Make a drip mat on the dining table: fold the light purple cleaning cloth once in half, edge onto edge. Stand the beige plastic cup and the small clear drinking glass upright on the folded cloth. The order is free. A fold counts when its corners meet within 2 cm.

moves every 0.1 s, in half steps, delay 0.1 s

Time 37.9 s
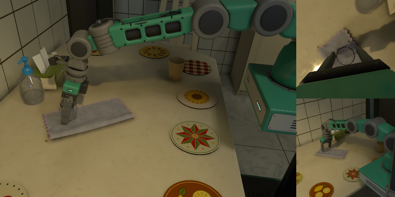C534 R436645434474596500499500600079e543555434

R500458500
R502426502
R509404505
R524406519500504498503
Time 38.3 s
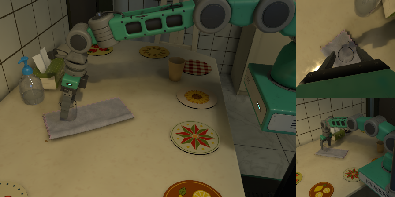C534 R436637434473596500499500600079e544548434

R547424541497512494500
R569452561497516492505
R580478570497518492500
R586494573497520492508
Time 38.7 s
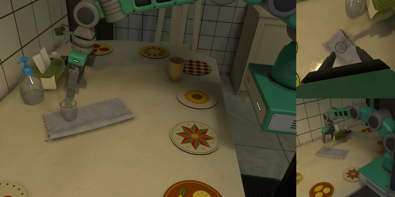C534 R444622441475597501506501600079e550529438

R589500575497520492500
R587500575499520492500
R587500575499518490500
R586500573497518490505
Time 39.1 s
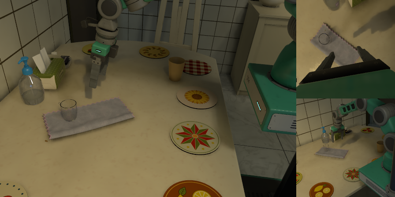C534 R462621456479598502520502598087e560516443

R587498575497520492500
R587498575497520492500
R586498573499520492500
R586500573499520492505
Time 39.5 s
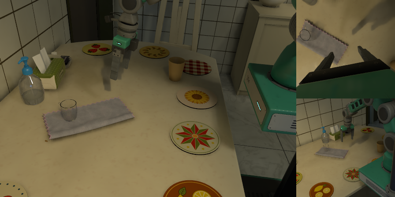C534 R480620470484599502533503594092e569507449

R586500573497520492500
R584500573497518492500
R585498575497518492500
R584498573499518492505
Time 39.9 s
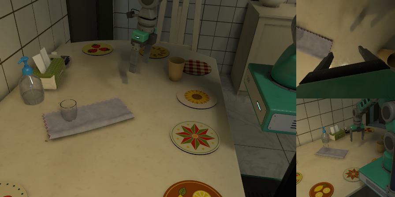C534 R498620485489599502545503589097e578502453

R586498573499520490500
R586500573499520490503
R584498573497520492500
R584498571497518492500
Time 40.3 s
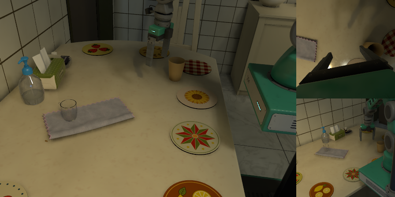C534 R515620500494600502557502582105e585499458

R580496570499518494500
R571498559499516494503
R551500541499512494500
R529500525
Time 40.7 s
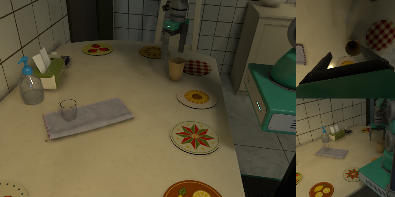C534 R532619513498600500567501574108e591498462

R516500514500504498500
R509498509
hold
R500500502
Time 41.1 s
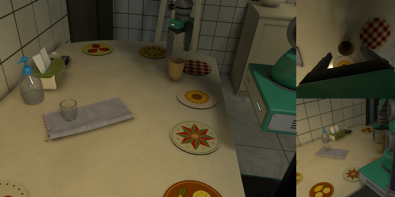C534 R537619517500600500570501572108e592498464

hold
hold
R500524502
R498546502
R498562502
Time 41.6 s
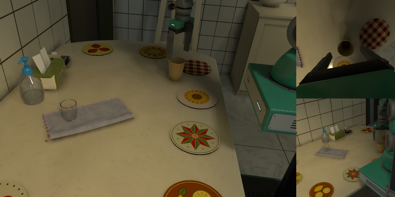C534 R537621517500600500570500572108e591499464

R498562502
R500562500
R500556502
R500544500
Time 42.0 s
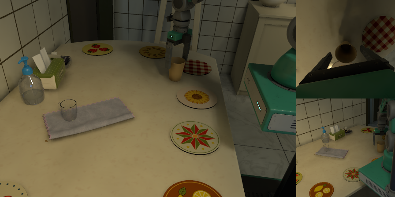C534 R537633518500600499570500572108e587504469

R500530500
R500514500
hold
hold
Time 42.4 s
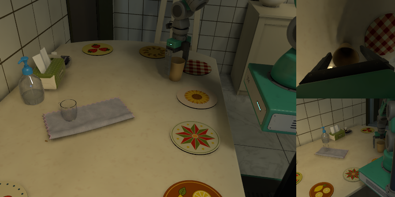C534 R537640518500600500570500572108e585508471

R500500500500500500461
hold
hold
hold
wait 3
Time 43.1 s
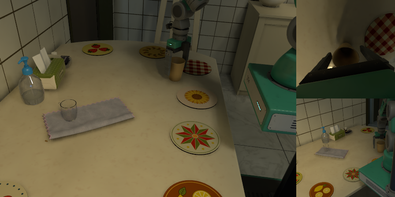C534 R537640518500600500570500572108e585508471

hold
hold
hold
hold
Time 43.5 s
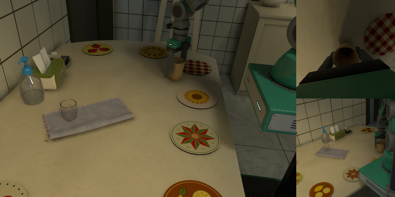C534 R537640518500600500570500572075e585508471

hold
R500498500
R500482500500500500494
R498464498
R493452495
R491450489
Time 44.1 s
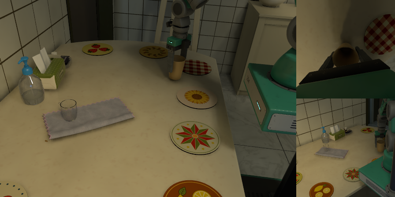C534 R537637518500600500570500572074e586506470

R489460487
R489472489
R493484493
hold
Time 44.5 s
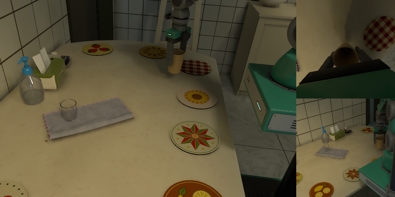C534 R534629515500600500570500572074e588502466

hold
hold
R482500484500494500500
R462498462500488500500
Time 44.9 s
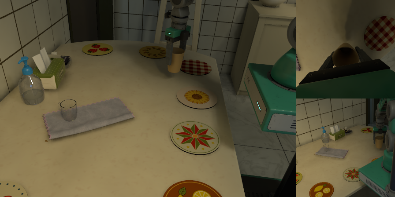C534 R534628515500600500570500572074e588502466

R439498440500482500500
R428496427500480500500
R421496420500478500500
R419496418500476502500
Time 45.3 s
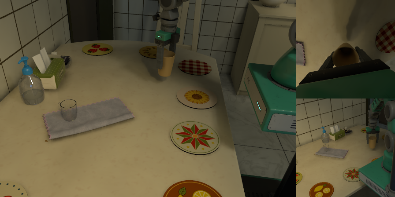C534 R521627503500600500560500580074e583502462

R419496418500476502500
R419496420498476502500
R421496418498476500500
R421496420500476500500
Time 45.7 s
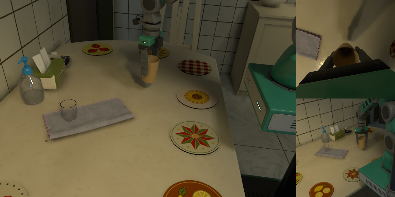C534 R504627486500600500545500589074e575505456

R421496420500476500500
R419498420498476502500
R419496420498476502500
R421496418500474502500
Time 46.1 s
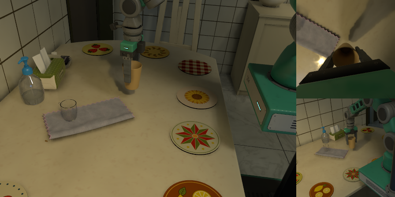C534 R487626470500600500529500596074e566511450

R419500418500474502500
R421508422498476500500
R435524435498482500500
R448542449500488502500
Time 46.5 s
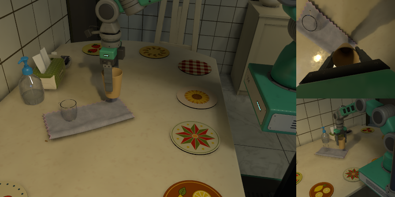C534 R471626454501600500512500599074e556520444

R466550467500494502500
R482546484
R493536493
R498526498
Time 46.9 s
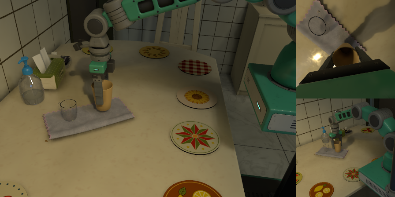C534 R464636448501600500508500600074e550531441

R498514500
R500506502
hold
hold
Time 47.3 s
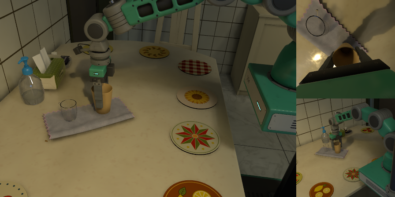C534 R464638448500600500508500600074e549534441

hold
R502500502500500500524
hold
R500502500
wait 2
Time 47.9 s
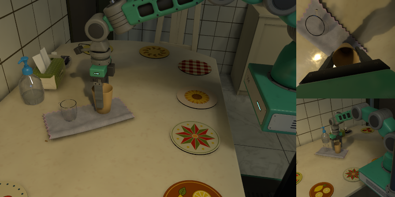C534 R464639448500600500508500600078e549533441

R500498500
hold
hold
R500486500
